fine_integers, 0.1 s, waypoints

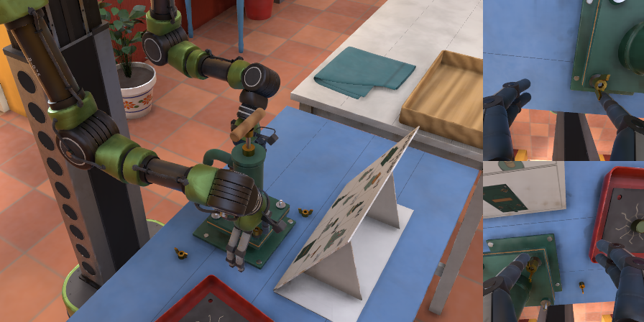R 534 -115 865, 0 0 -100, -1 -100 0, 102, tips 0 -61 145, 12 58 146, -12 57 147. L 379 110 866, 0 0 -100, 0 -100 0, 102, tips 0 62 145, 12 -57 147, -12 -58 146. Base. Camera 928 -741 1737, -42 64 -64, 84 54 -1
53441,-11513,86494,-31405,135,53,10180,0,-6144,14497,1152,5764,14648,-1152,5728,14674,37909,11042,86568,31397,67,58,10246,0,6201,14495,1151,-5746,14666,-1152,-5764,14647,0,0,0

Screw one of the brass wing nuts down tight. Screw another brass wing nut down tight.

52303,-13439,86494,-31424,131,34,10018,0,-5943,14576,1151,5789,14628,-1152,5770,14667,38776,13387,86568,31159,-123,127,10063,0,5961,14599,1152,-5788,14659,-1152,-5806,14640,-3,-9,0
